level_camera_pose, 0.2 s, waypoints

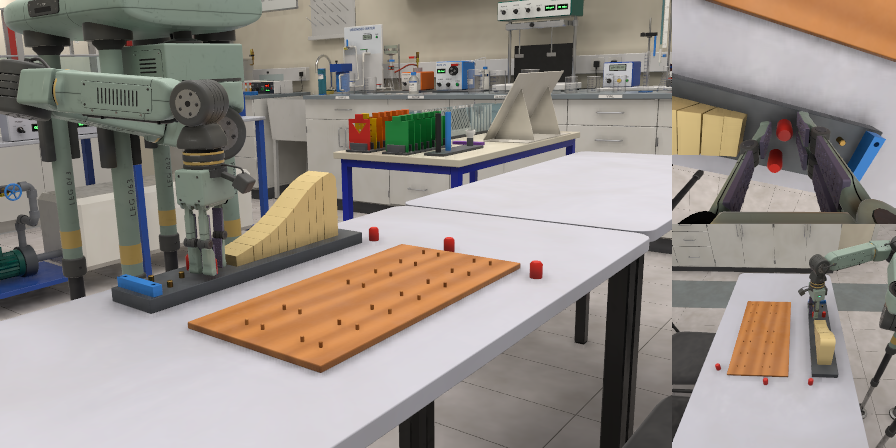R -209 285 1054, -1 100 0, -43 0 -90, 32. Base. Camera 1081, -1 22 98, 100 4 0
R448571513499600500457500410032 B500500500

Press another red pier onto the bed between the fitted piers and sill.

hold
